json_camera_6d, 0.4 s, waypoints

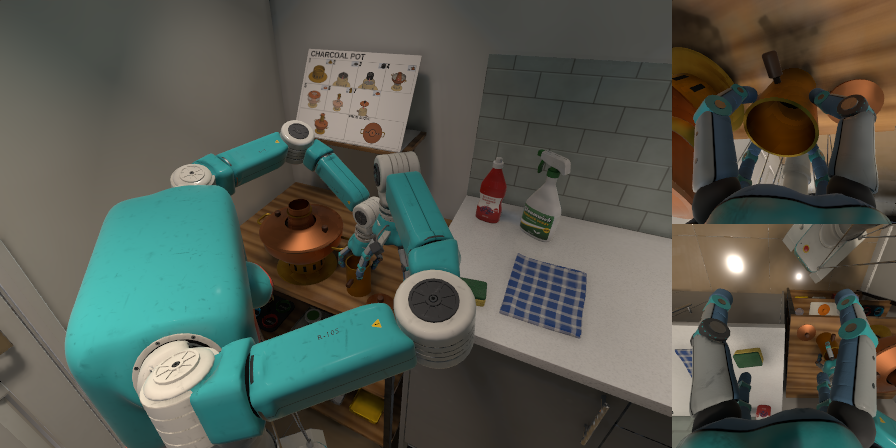R 118 83 801, 6 81 58, -29 -54 79, 126, tips 0 -73 123, 72 0 123, 0 72 123, -72 0 123. L 69 124 1171, -10 73 68, 100 8 6, 76, tips 0 44 123, 45 0 123, 0 -46 123, -43 0 123. Base. Camera 882, -6 -81 -58
{"right": {"position": [0.118, 0.083, 0.801], "rotation": [-0.957, 0.211, -0.202, -0.286, -0.542, 0.790], "gripper": 0.126, "thumb": [0.000, -0.073, 0.123], "index": [0.072, 0.000, 0.123], "middle": [0.000, 0.072, 0.123], "ring": [-0.072, 0.000, 0.123]}, "left": {"position": [0.069, 0.124, 1.171], "rotation": [0.008, -0.684, 0.729, 0.995, 0.075, 0.059], "gripper": 0.076, "thumb": [0.000, 0.044, 0.123], "index": [0.045, 0.000, 0.123], "middle": [0.000, -0.046, 0.123], "ring": [-0.043, 0.000, 0.123]}, "base": [0.000, 0.000, 0.000]}

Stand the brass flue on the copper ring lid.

{"right": {"position": [0.118, 0.083, 0.801], "rotation": [-0.956, 0.211, -0.201, -0.286, -0.542, 0.790], "gripper": 0.126, "thumb": [0.000, -0.073, 0.123], "index": [0.072, 0.000, 0.123], "middle": [0.000, 0.072, 0.123], "ring": [-0.072, 0.000, 0.123]}, "left": {"position": [0.069, 0.124, 1.171], "rotation": [0.008, -0.684, 0.729, 0.995, 0.075, 0.059], "gripper": 0.055, "thumb": [0.000, 0.013, 0.113], "index": [0.003, 0.000, 0.108], "middle": [0.000, -0.004, 0.108], "ring": [-0.002, 0.000, 0.107]}, "base": [0.000, 0.000, 0.000]}
